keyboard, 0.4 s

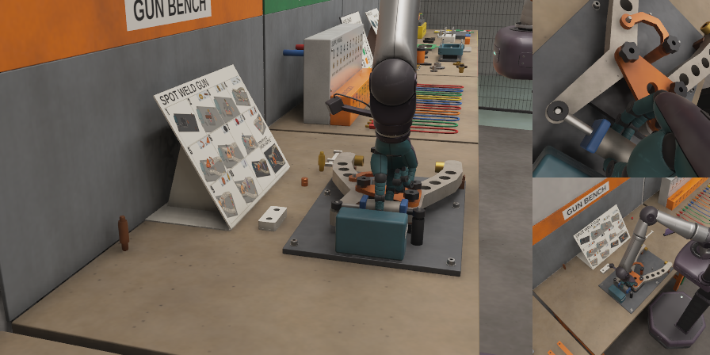R 206 410 1042, -10 94 -33, 30 34 89, 27, tips 16 25 124, 24 67 126, 7 68 125, -10 42 56, -22 42 51. Base. Camera 487, 0 32 95, 100 1 0

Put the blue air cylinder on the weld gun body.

> d1 f3 x15
